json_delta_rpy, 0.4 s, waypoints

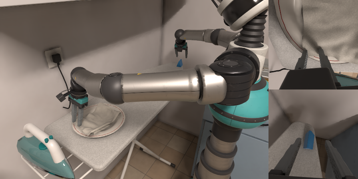R 454 -632 970, 9 -56 -82, -99 -17 1, 60. L 564 289 913, 14 18 -97, -99 0 -14, 27. Camera -26 641 1435, 52 -70 -50, -81 -58 -3

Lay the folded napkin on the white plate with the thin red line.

{"right": {"position": {"x": 0.2, "y": 0.2, "z": 0.0}}, "left": {"position": {"x": -2.1, "y": 0.5, "z": -2.0}, "rotation": {"roll": -0.1, "pitch": -0.1, "yaw": 0.0}, "grip": 0.25}}
